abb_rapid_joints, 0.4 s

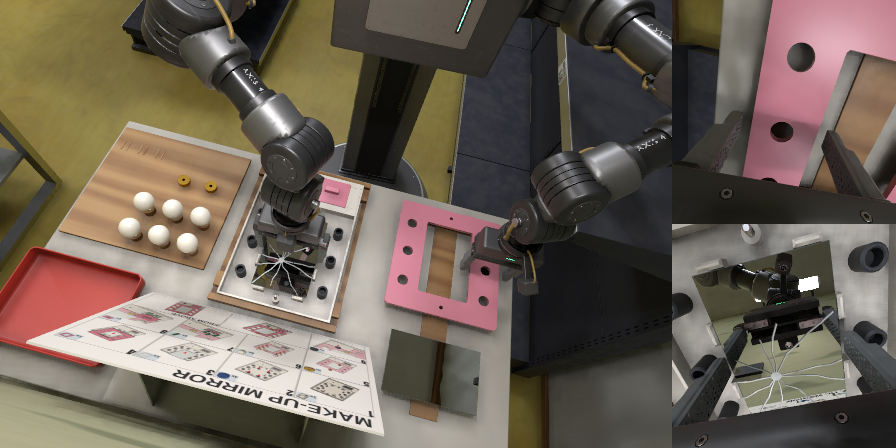R joints 101 16 -117 86 -66 12 -17, 572 -157 34, 0 0 -100, 6 100 0, 110. L joints 103 29 -119 101 -65 7 -22, 529 236 35, 0 0 -100, -6 -100 0, 78. Torso joints 661. Base. Camera 899 -81 767, -48 0 -88, -18 98 10
T_ROB_R: MoveAbsJ [101.0,15.6,-117.4,85.8,-66.2,12.4,-16.6], vmax, fine, tool0;
T_ROB_R: g_MoveTo 110.0;
T_ROB_L: MoveAbsJ [103.5,28.6,-119.4,101.0,-65.5,7.3,-22.4], vmax, fine, tool0;
T_ROB_L: g_MoveTo 78.3;
Set_torso [660.7];
Set_base [0.0,0.0,0.0];

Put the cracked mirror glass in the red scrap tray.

T_ROB_R: MoveAbsJ [100.5,15.6,-117.6,85.5,-66.0,12.1,-16.8], vmax, fine, tool0;
T_ROB_L: MoveAbsJ [103.5,28.6,-119.4,100.9,-65.5,7.3,-22.5], vmax, fine, tool0;
